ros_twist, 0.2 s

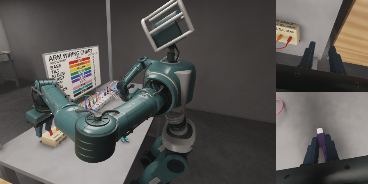R 351 -267 39, -10 -51 -86, -97 25 -4, 15. L 446 410 213, 34 0 -94, 0 100 0, 30. Base. Camera -63 753 598, 30 -87 -39, -94 -33 3

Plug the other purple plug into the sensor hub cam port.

right_twist: {linear: {x: 0.016, y: -0.084, z: 0.149}, angular: {x: 0.17, y: -0.51, z: -0.33}}
right_gripper: {position: 0.000}
left_twist: {linear: {x: 0.000, y: 0.000, z: 0.000}, angular: {x: 0.00, y: 0.00, z: 0.00}}
left_gripper: {position: 0.030}
cmd_vel: {linear: {x: 0.000, y: 0.000}, angular: {z: 0.00}}
